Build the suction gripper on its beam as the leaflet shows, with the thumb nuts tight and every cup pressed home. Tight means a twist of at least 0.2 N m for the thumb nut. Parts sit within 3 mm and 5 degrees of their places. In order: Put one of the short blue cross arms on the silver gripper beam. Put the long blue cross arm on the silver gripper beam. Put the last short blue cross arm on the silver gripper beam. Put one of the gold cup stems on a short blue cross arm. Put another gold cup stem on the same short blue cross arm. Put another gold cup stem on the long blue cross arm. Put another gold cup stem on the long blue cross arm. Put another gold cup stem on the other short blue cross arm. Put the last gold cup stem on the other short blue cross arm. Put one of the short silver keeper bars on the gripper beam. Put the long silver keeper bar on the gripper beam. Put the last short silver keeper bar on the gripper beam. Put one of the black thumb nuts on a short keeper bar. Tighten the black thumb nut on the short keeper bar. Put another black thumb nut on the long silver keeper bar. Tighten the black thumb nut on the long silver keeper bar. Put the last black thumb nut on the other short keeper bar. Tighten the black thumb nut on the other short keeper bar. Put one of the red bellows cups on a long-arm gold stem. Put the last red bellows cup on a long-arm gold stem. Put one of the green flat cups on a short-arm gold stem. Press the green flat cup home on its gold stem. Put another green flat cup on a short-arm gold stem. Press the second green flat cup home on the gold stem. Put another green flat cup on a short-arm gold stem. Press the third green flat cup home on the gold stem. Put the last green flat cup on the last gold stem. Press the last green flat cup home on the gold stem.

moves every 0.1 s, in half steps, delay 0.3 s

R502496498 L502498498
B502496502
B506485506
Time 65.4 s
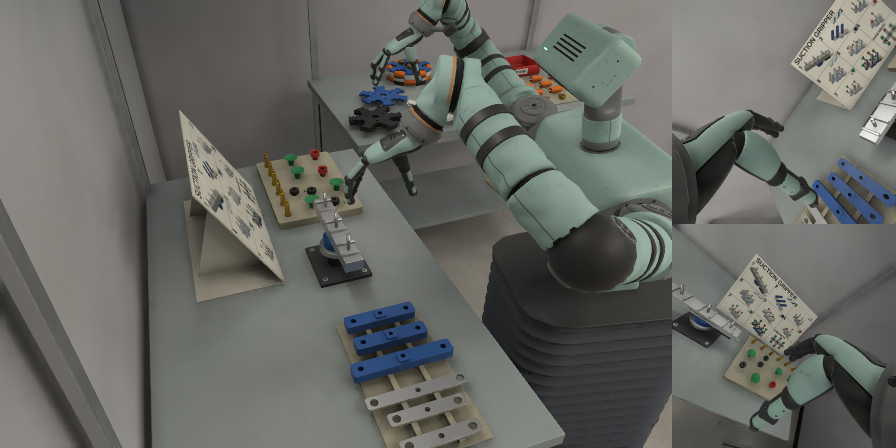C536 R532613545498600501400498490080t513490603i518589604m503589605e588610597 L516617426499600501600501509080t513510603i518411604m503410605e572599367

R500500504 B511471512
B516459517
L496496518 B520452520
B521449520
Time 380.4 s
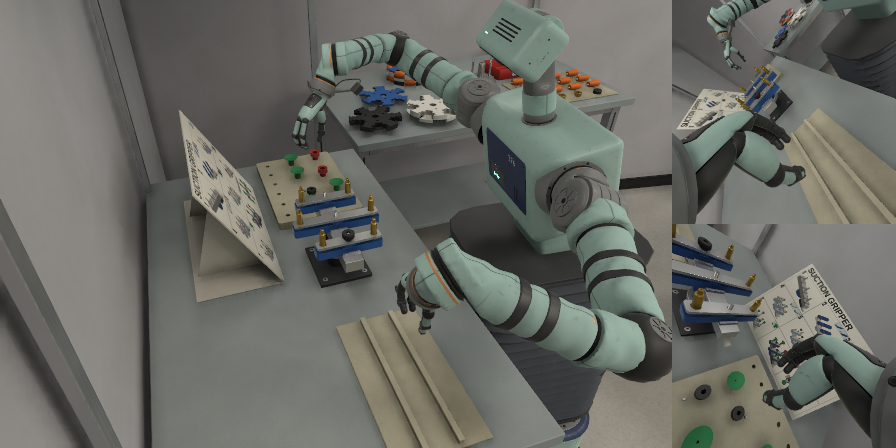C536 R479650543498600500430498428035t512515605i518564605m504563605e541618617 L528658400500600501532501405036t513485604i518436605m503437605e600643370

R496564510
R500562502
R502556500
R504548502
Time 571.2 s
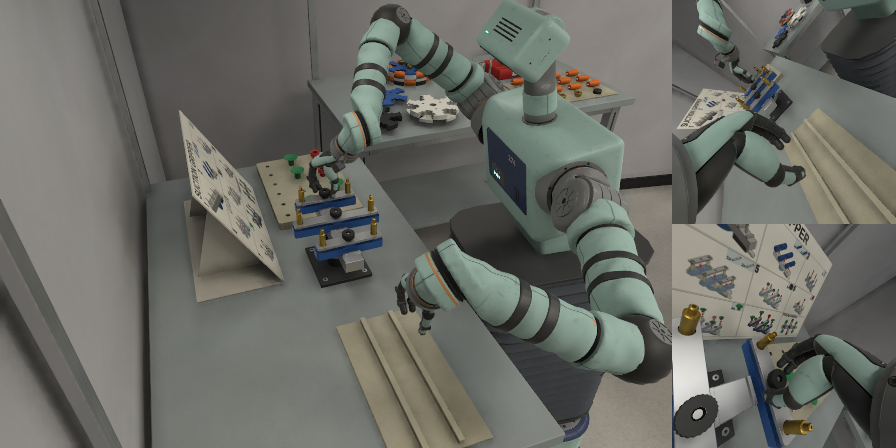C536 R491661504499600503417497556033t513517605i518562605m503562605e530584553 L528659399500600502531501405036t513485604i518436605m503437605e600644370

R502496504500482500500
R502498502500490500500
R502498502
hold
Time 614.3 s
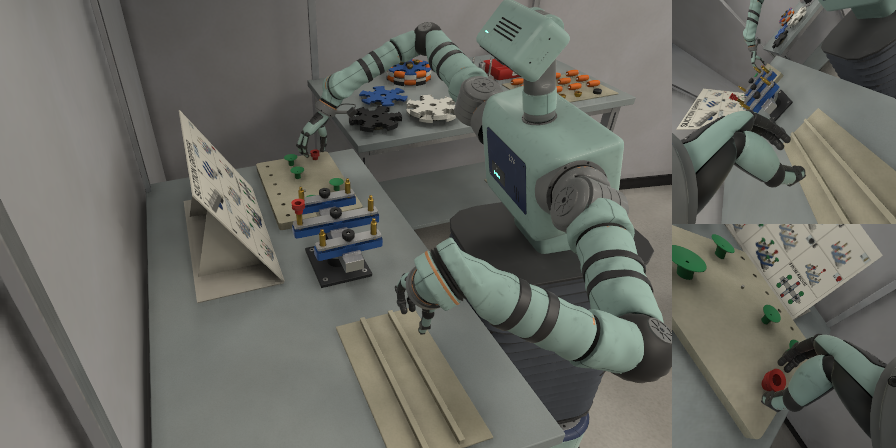C536 R477687600497600501415498448040t513513604i518566606m504566606e564615629 L528658400500600501531501405036t513485604i518436605m503437605e600644370

hold
R502498500
hold
hold
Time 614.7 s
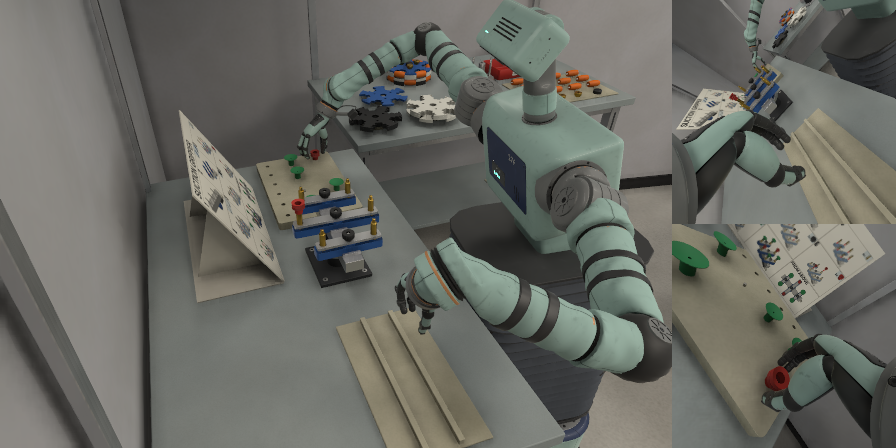C536 R478688600497600500415498448040t513513604i518566606m504566606e564615629 L528658400500600501531501405036t513485604i518436605m503437605e600644370

Rt501506500i500494500m500495500
Rt501508500i500496500
Rt501508500i500496500m500495500
Rt501507500i500495500m500495500
Rm500495500
Ri500495500
Rt500504499i499495499m499496499
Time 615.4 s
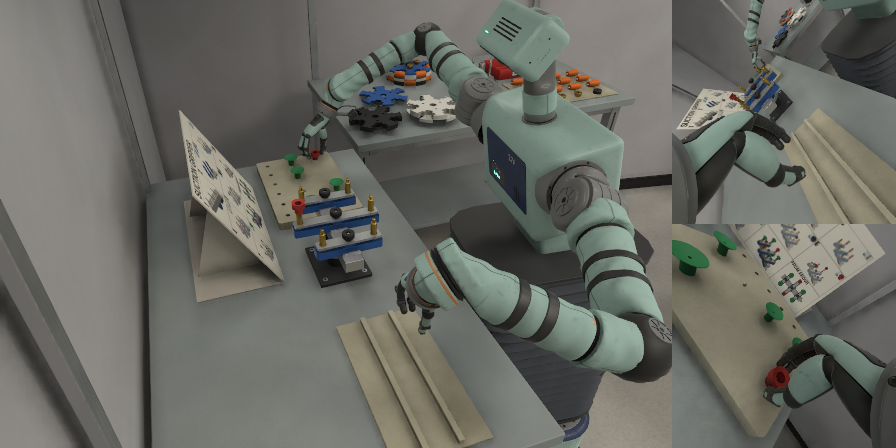C536 R478688600497600501415498448027t514521604i518561606m504560606e564615629 L528658400500600501531501405036t513485604i518436605m503437605e600644370

Rt500506499i499494499m499495498
Rt500508499i499493499m499494498
Rt500510498m500494498
Rt500511498i500493498
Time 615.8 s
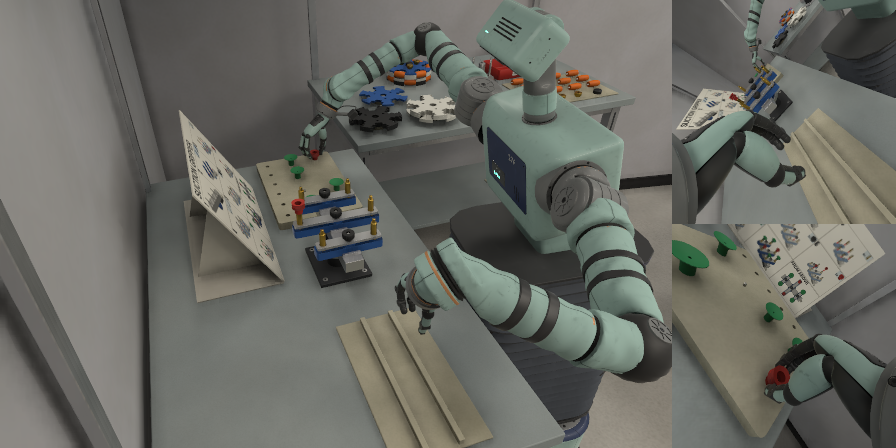C536 R478688600497600501415498448023t514522605i518558606m504557606e564615629 L528658400500600501531501405036t513485604i518436605m503437605e600644370

Rt499512498i500494499m502496499
R502496500
R502492500
R504486500
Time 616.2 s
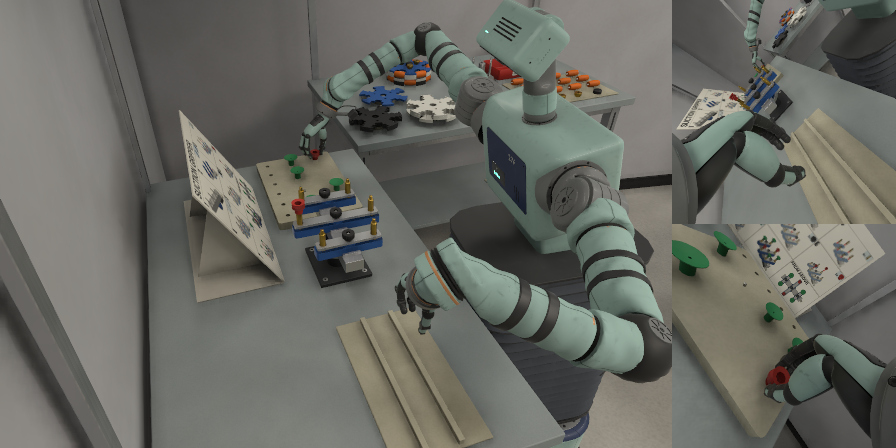C536 R478688600497600501415498448021t514522605i518556606m503555605e564615629 L528658400500600501531501405036t513485604i518436605m503437605e600644370

R504482500
R502478500
R500470502
R500462502
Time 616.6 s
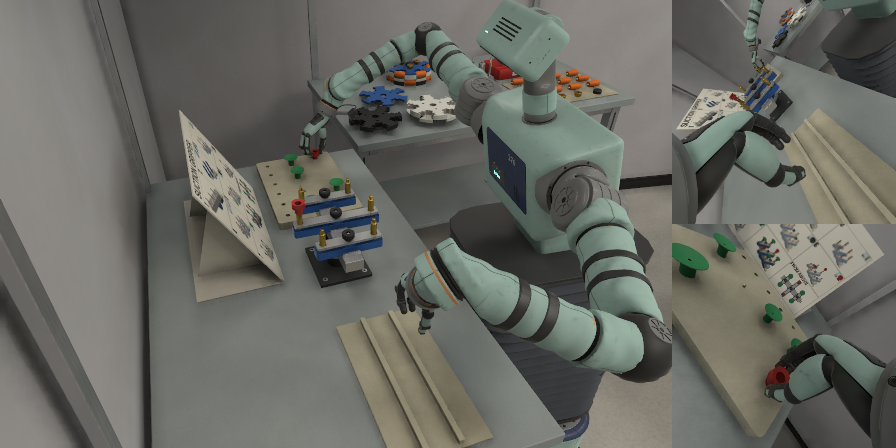C536 R478686600497600501415498448021t513522606i518556606m504556606e565615630 L528658400500600501531501405036t513485604i518436605m503437605e600644370

R502450500
R502436500
R504422500
R504410498
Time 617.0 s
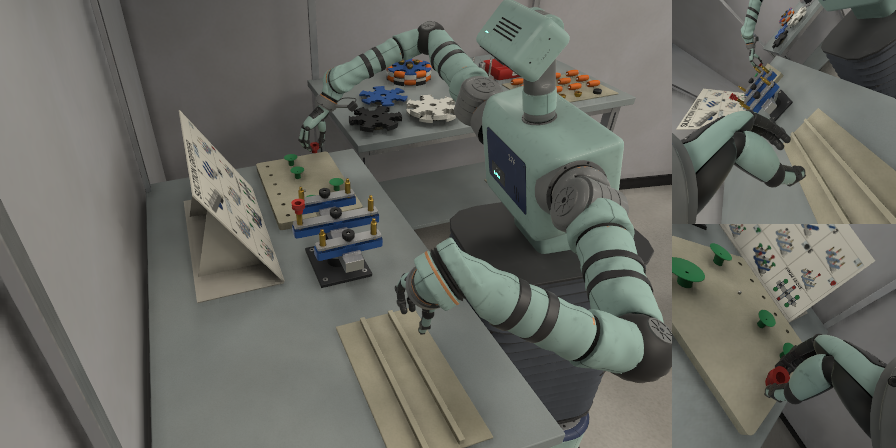C536 R478680600497600500415498448021t513522606i518556606m504556606e567614630 L528658400500600501531501405036t513485604i518436605m503437605e600644370

R504406496
R506408490
R511414472
R517424454
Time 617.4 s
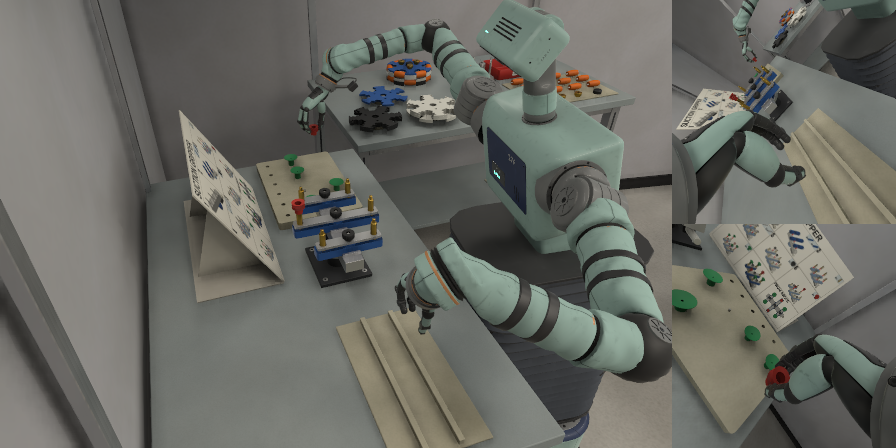C536 R478662600497600500415498448021t513522606i518556606m504556606e570613630 L528658400500600501531501405036t513485604i518436605m503437605e600644370

R524446433500502500500
R530468417498504500500
R532484409498504498500
R533492403500504498500
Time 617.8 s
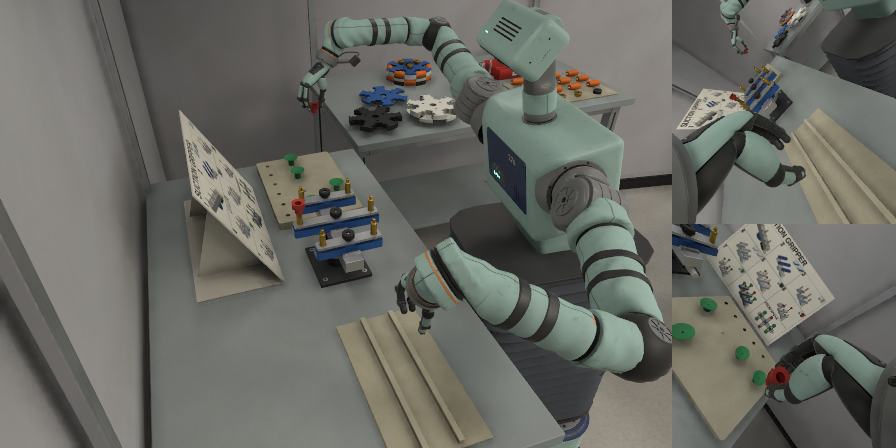C536 R480647594497600501415498448021t513522606i518556606m504556606e569612630 L528658400500600501531501405036t513485604i518436605m503437605e600644370

R533496401500504500500
R531498401498504500500
R533498403e455478475
R536496405498504500500e453472469
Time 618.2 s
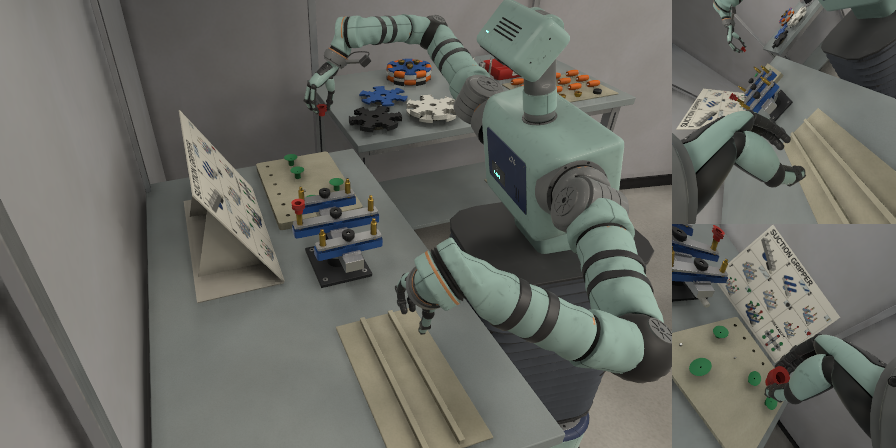C536 R486642574497600501413498451021t513522606i518556606m504556606e566610628 L528658400500600501531501405036t513485604i518436605m503437605e600644370

R537494403498504500500e449470461
R537496403498504498500
R534496405
R532496407498502500500
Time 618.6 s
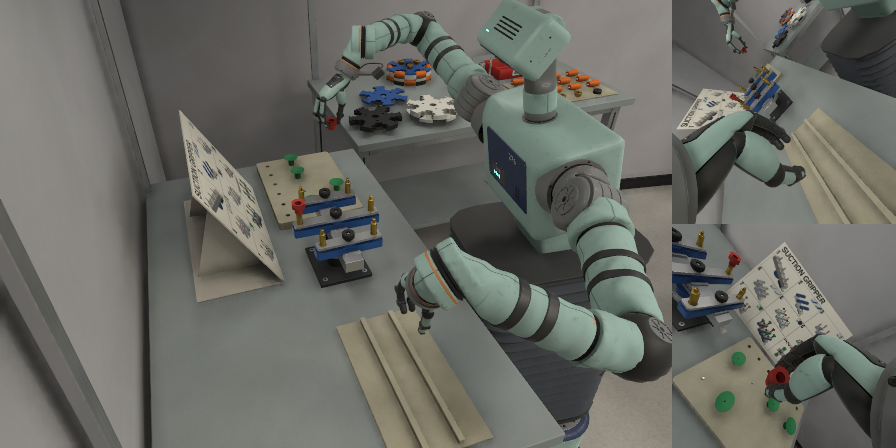C536 R495642550497600501411498454021t513522606i518556606m504556606e554604621 L528658400500600501531501405036t513485604i518436605m503437605e600644370

R534498405498504500500
R535498403498504500500
R533496401498504500500e456458409
R533494401498504500500
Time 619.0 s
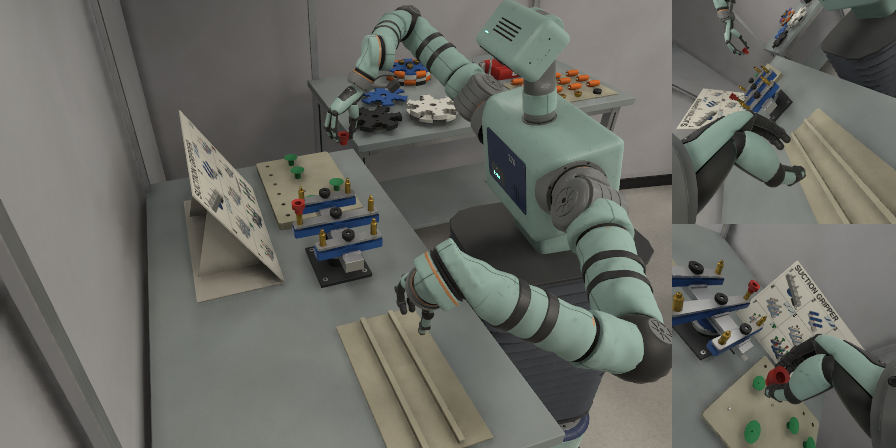C536 R501642531498600500410498456021t513522606i518556606m504556606e544599612 L528659399500600501531501405036t513485604i518436605m503437605e600644370

R534492407
R532494417498502500500
R528500429498504500500
R520506441
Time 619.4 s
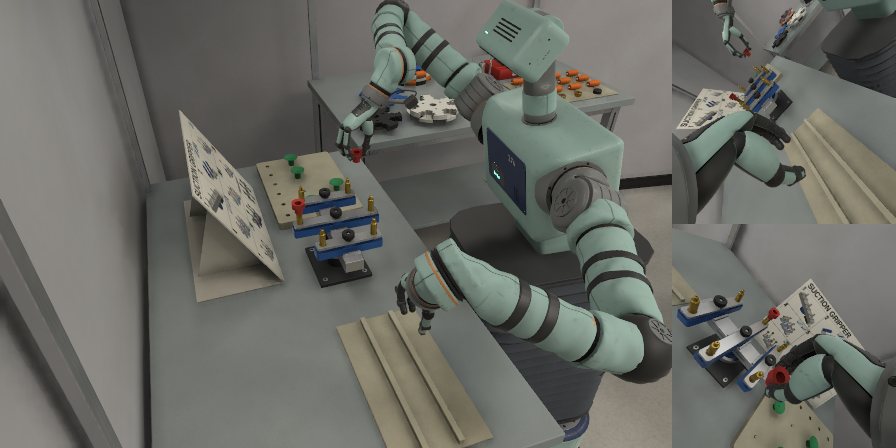C536 R509642506498600500409498459021t513522606i518556606m504556606e533587586 L528659399500600501531501405036t513485604i518436605m503437605e600644370

R513516464
R508524484
R504522498
R502516502498500500500
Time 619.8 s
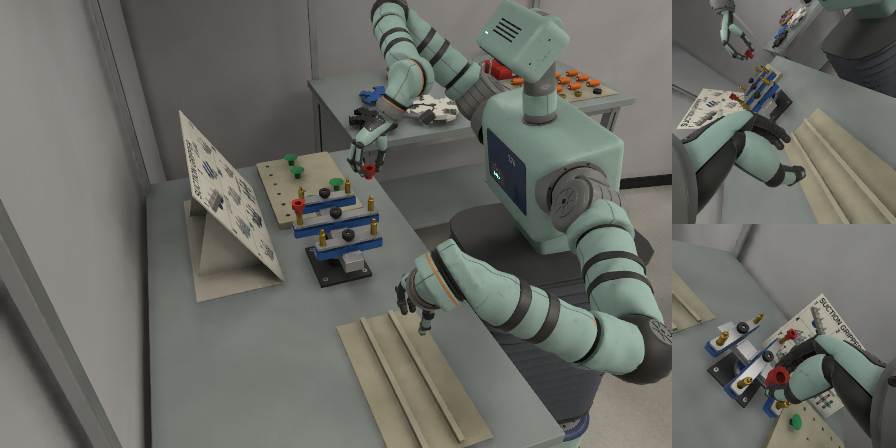C536 R514643491498600500408498461021t513522606i518556606m504556606e531584571 L528659399500600501531501405036t513485604i518436605m503437605e600644370

R502512502
R500510502
hold
hold
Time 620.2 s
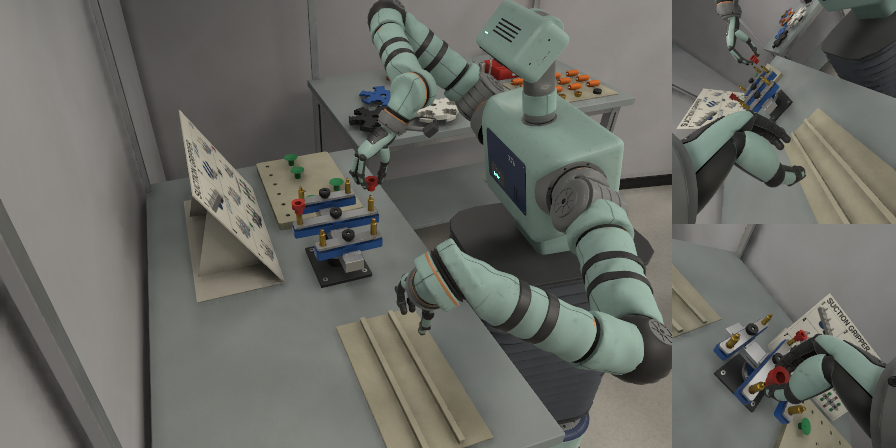C536 R514648489498600500408498461021t513522606i518556606m504556606e529585569 L528659399500600501531501405036t513485604i518436605m503437605e600644370

hold
hold
hold
hold
R502498504
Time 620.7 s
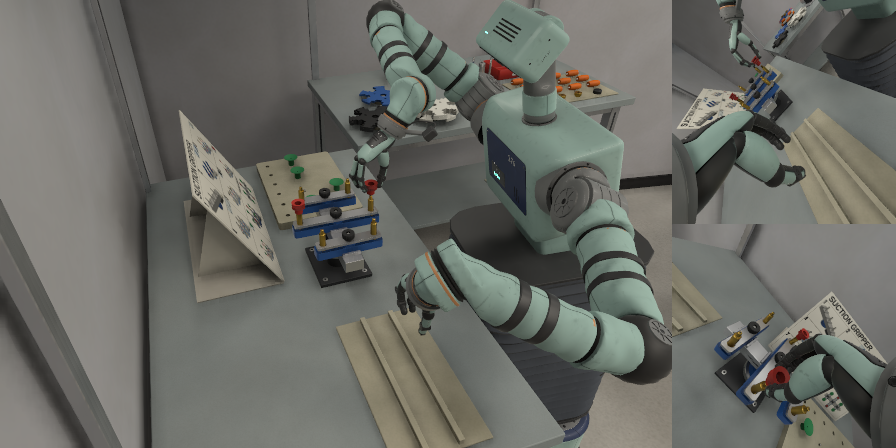C536 R514649489498600499408498461021t513522606i518556606m504556606e529586569 L528659399500600501531501405036t513485604i518436605m503437605e600644370

R502498506
hold
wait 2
R502498502
R500500502
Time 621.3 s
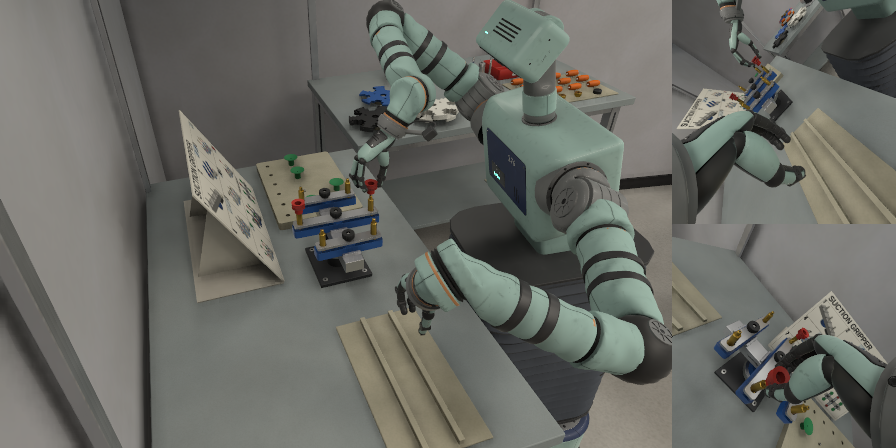C536 R514649490498600499408498461021t513522606i518556606m504556606e529586570 L528659399500600501531501405036t513485604i518436605m503437605e600644370

R500504502498500500500
R502504502
R502502502
R502502502
R502502502
R502504502
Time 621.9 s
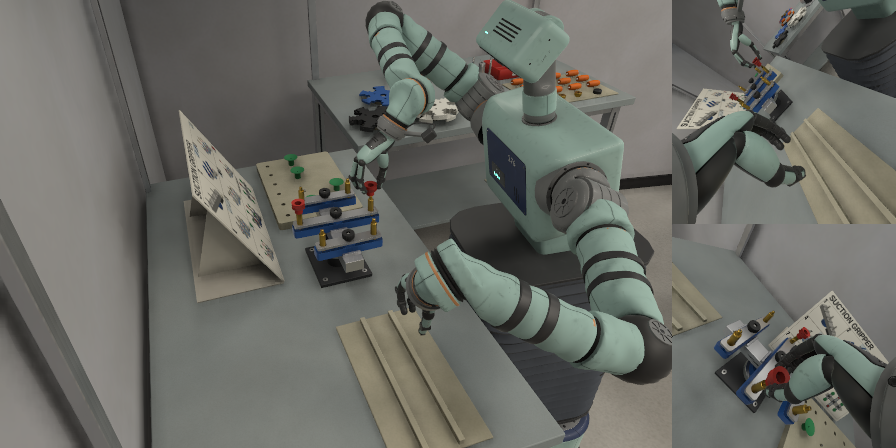C536 R514651490498600499408498461021t513522606i518556606m504556606e528587570 L528659399500600501531501405036t513485604i518436605m503437605e600644370

hold
R502502504
hold
R500500502
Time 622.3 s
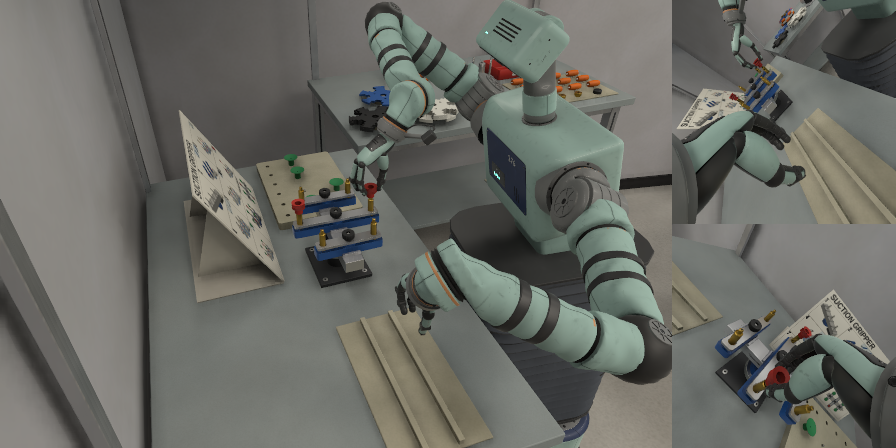C536 R514652489498600499408498461021t513522606i518556606m504556606e528587569 L528659399500600501531501405036t513485604i518436605m503437605e600644370

hold
hold
hold
Rt499501500i500500499m499500500
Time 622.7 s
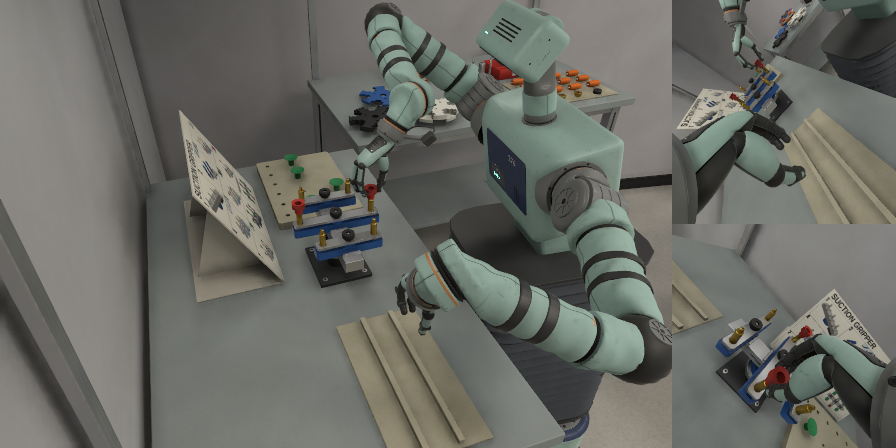C536 R514652489498600499408498461021t513522606i518556606m504556606e528588569 L528659399500600501531501405036t513485604i518436605m503437605e600644370

Rt500501500i500499500m500499500
Rt500501500i500499500
Rm501499500
R502498502i500499500
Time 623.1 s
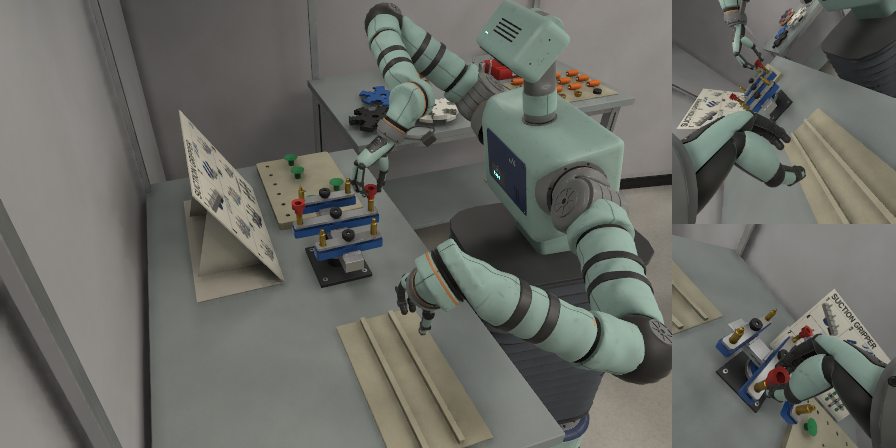C536 R514652489498600499408498461023t513521606i518557606m504556606e528588569 L528659399500600501531501405036t513485604i518436605m503437605e600644370

R502500502
R502502502
R502502502
R502502502t500503499
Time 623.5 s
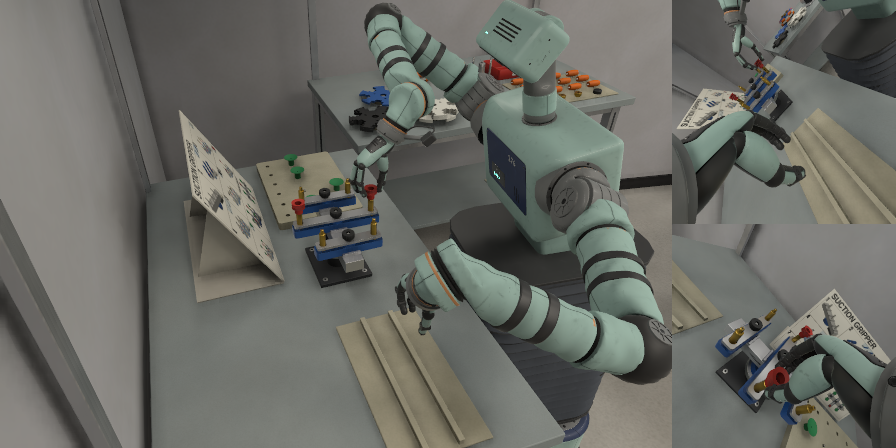C536 R514652489498600499408498461023t513520606i518557606m504556606e528588569 L528659399500600501531501405036t513485604i518436605m503437605e600644370

R502504502t500504499m499499499
R502504502
R500504504
R500504504t501504500i500498500m500498500
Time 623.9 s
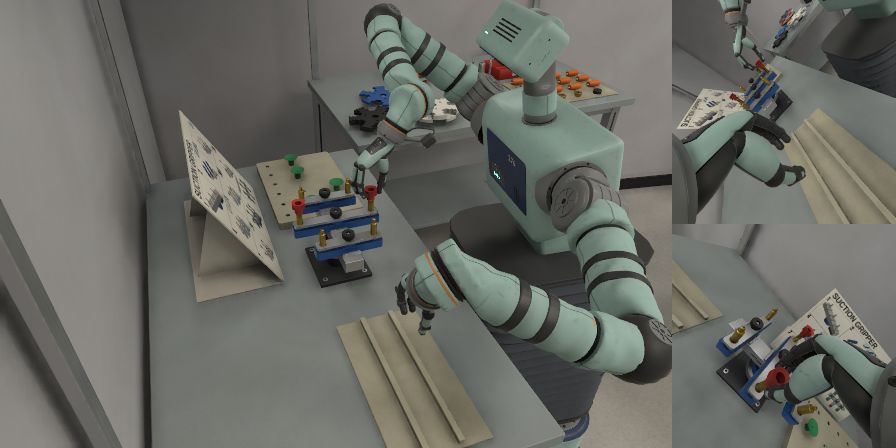C536 R514653489498600499408498461023t513520606i518557606m505556606e527588569 L528659399500600501531501405036t513485604i518436605m503437605e600644370

Rt501509498i500493498m500498499
R502500502t501513497i499491498m500497499
R502500502t500513496i499491497
Rt500512497i499493498
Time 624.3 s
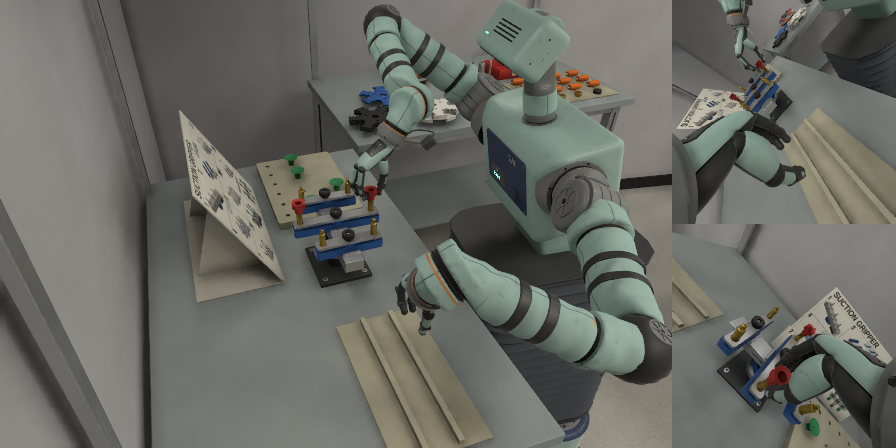C536 R514655489498600499408498461023t513521606i518556606m504556605e527589569 L528659399500600501531501405036t513485604i518436605m503437605e600644370

R500498502
Rt501514496i500491497m500497499
Rt501515496i500490497
hold
Rt501513497i499492498
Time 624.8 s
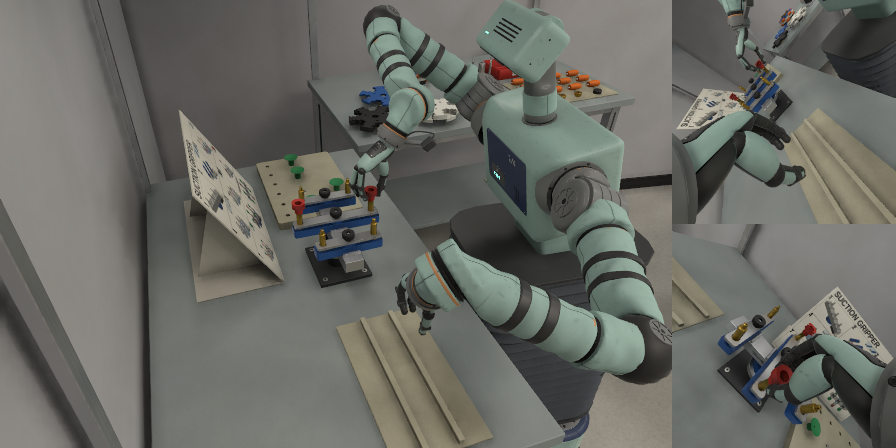C536 R514655489498600499408498461018t512523605i518554605m503554605e527589568 L528659399500600501531501405036t513485604i518436605m503437605e600644370

R502496502t501512497i499493498m500499499
R502494502t501511497i499494498
Rt501510498m500499500
R500492504t501509498
R500490504i500494499
R500490502498500500500
Rt500509498
hold
Rt500507498i500496498
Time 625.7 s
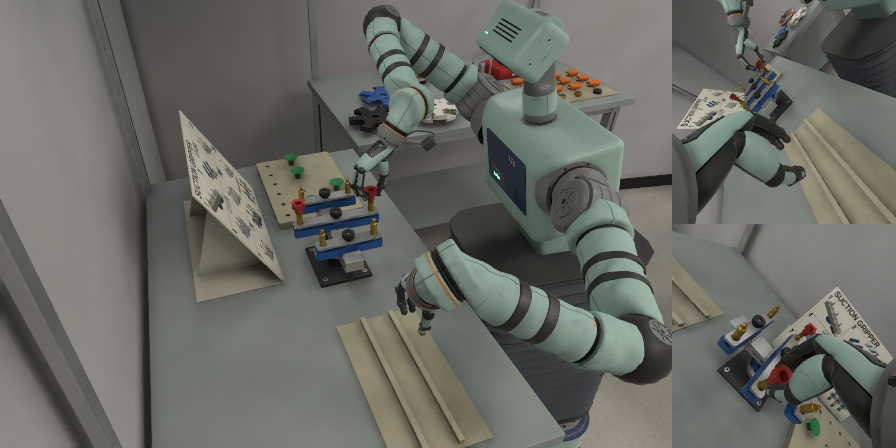C536 R514655489498600499408498461019t513523605i518554606m503555605e527589569 L528659399500600502531501405036t513485604i518436605m503437605e600644370

R502496502i500496499
Rm500500499
hold
hold
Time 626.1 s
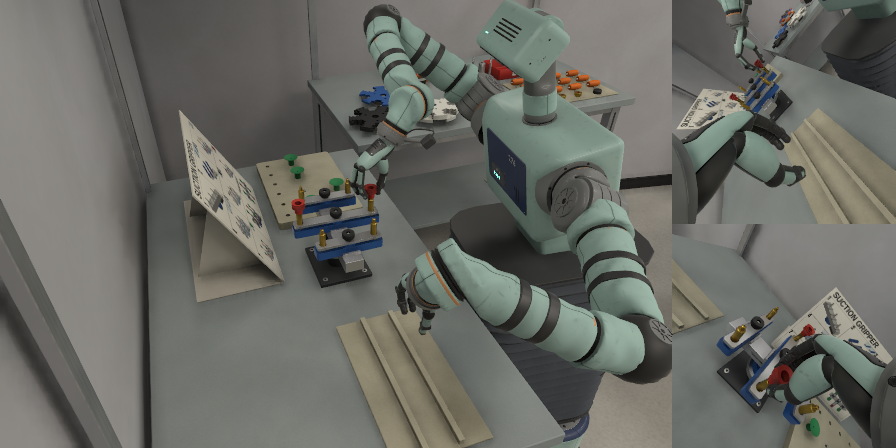C536 R514654489498600498408498461018t512523605i518554605m503554605e527588569 L528659399500600501531501405036t513485604i518436605m503437605e600644370

Rt500501500
Rm500499500
hold
hold
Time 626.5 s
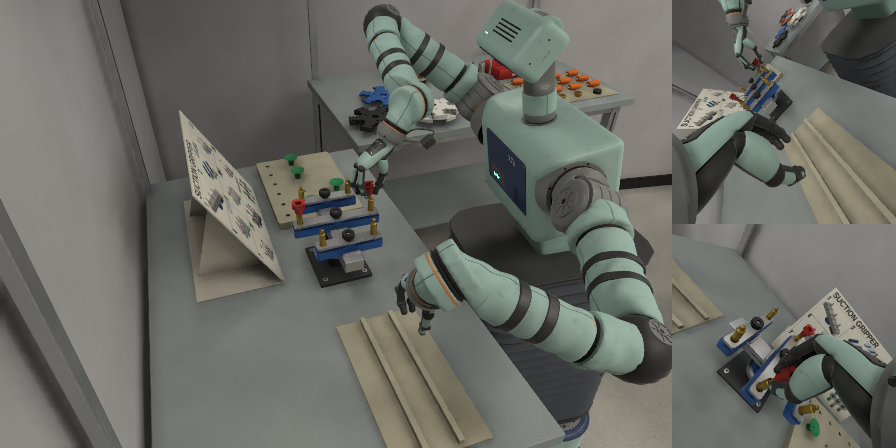C536 R514654489498600498408498461011t512529603i518551605m503555604e527588569 L528659399500600501531501405036t513485604i518436605m503437605e600644370

hold
R502496504502500500500
hold
R502496502504500504500
